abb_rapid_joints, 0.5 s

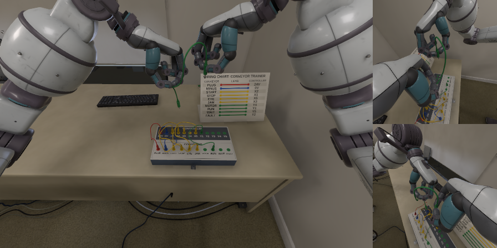R joints 93 36 -31 119 85 -94 35, 612 -54 457, -19 29 -94, 77 64 4, 0, tips 24 44 132, 28 70 135, 9 56 79. L joints 96 39 -41 115 94 -88 19, 603 43 410, -27 -17 -95, -56 83 1, 0, tips 24 -48 134, 28 -64 135, 9 -55 79. Torso joints 415. Base. Head 0 45. Camera 225 0 629, 71 0 -71, 0 -100 0
T_ROB_R: MoveAbsJ [93.2,36.4,-30.8,118.6,84.7,-93.7,35.1], vmax, fine, tool0;
T_ROB_R: g_MoveTo 0.0;
T_ROB_R: Set_thumb [23.7,44.1,132.4];
T_ROB_R: Set_index [27.6,69.7,134.9];
T_ROB_R: Set_middle [8.6,56.1,78.8];
T_ROB_L: MoveAbsJ [95.6,39.2,-40.8,114.9,94.3,-88.0,19.4], vmax, fine, tool0;
T_ROB_L: g_MoveTo 0.0;
T_ROB_L: Set_thumb [24.4,-47.5,133.5];
T_ROB_L: Set_index [28.1,-63.9,135.4];
T_ROB_L: Set_middle [9.0,-55.4,78.5];
Set_torso [415.0];
Set_base [0.0,0.0,0.0];
Set_head [-0.1,45.1];

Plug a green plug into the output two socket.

T_ROB_R: MoveAbsJ [98.8,33.1,-31.6,116.1,85.5,-95.8,37.9], vmax, fine, tool0;
T_ROB_R: g_MoveTo 0.5;
T_ROB_R: Set_thumb [25.3,55.4,127.2];
T_ROB_R: Set_index [29.3,59.5,129.4];
T_ROB_R: Set_middle [8.7,56.2,78.9];
T_ROB_L: MoveAbsJ [93.5,36.9,-41.8,112.9,95.7,-86.3,16.8], vmax, fine, tool0;
T_ROB_L: g_MoveTo 0.3;
T_ROB_L: Set_thumb [25.1,-52.7,130.9];
T_ROB_L: Set_index [29.0,-59.3,132.9];
T_ROB_L: Set_middle [9.0,-55.1,78.8];
Set_base [-0.1,0.0,0.0];
